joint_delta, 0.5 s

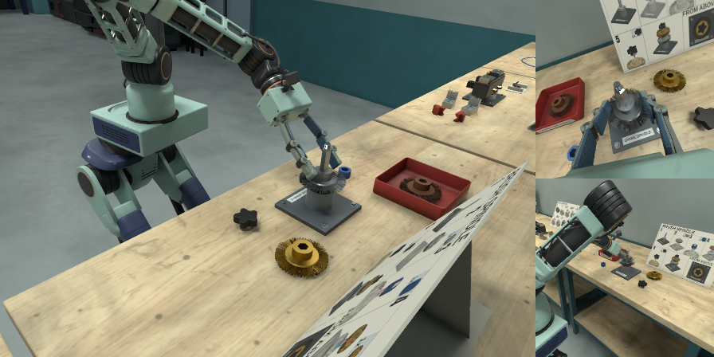R joints 65 47 83 130 -120 55 -75, 598 -51 110, 76 -20 -61, -26 -97 0, 64. Torso joints 285. Base. Camera 884 -724 497, -45 73 -51, 83 55 6

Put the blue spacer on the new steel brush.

R508476558568505500521494
